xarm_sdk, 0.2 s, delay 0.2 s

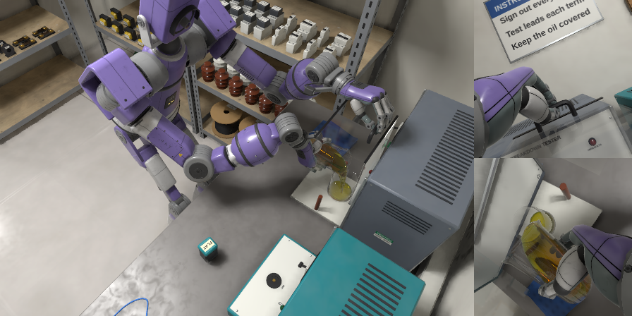R 571 183 943, 27 88 -40, 25 -46 -85, 70, tips 15 6 124, 21 90 125, 4 91 125, -12 93 122. L 696 127 1193, 71 -23 -67, -69 0 -73, 0, tips 15 -40 124, 20 -52 123, 5 -47 122, -12 -50 120. Camera 781 -561 1845, -38 48 -79, 79 62 0
right.set_servo_cartesian([571.1, 183.4, 943.3, -114.9, -19.9, -8.0])
right.set_gripper_position(619)
right.move_thumb(14.9, 5.8, 124.1)
right.move_index(21.0, 90.2, 125.2)
right.move_middle(3.7, 91.3, 125.3)
right.move_ring(-12.4, 92.8, 121.6)
left.set_servo_cartesian([696.1, 126.7, 1192.9, -132.6, -8.8, -99.8])
left.set_gripper_position(0)
left.move_thumb(14.8, -40.2, 123.7)
left.move_index(19.7, -51.7, 123.1)
left.move_middle(5.1, -47.0, 121.7)
left.move_ring(-11.7, -50.5, 120.1)

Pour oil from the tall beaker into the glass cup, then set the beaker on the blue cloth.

right.set_servo_cartesian([570.9, 183.1, 947.2, -114.7, -17.6, -8.1])
right.set_gripper_position(486)
right.move_thumb(17.4, 41.5, 119.0)
right.move_index(20.9, 68.0, 124.2)
right.move_middle(3.8, 78.2, 124.2)
right.move_ring(-11.9, 87.5, 121.7)
left.set_servo_cartesian([694.4, 126.9, 1195.2, -132.5, -8.8, -99.8])
left.move_thumb(15.0, -54.5, 118.4)
left.move_index(19.6, -43.5, 119.4)
left.move_middle(4.7, -42.5, 118.4)
